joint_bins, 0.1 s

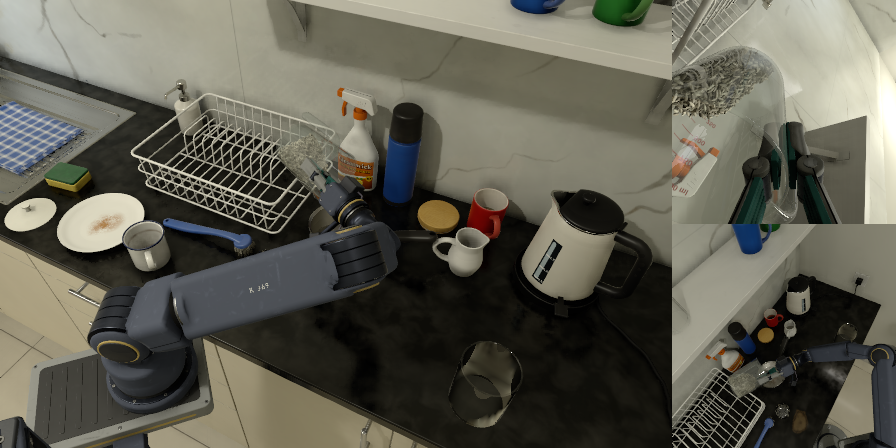R joints 19 65 46 102 63 64 72, 459 317 1069, -28 95 10, -72 -28 63, 3. Camera 257 -434 1700, 23 66 -72, 95 -32 1

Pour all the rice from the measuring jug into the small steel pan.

128 133 128 126 127 132 126 1
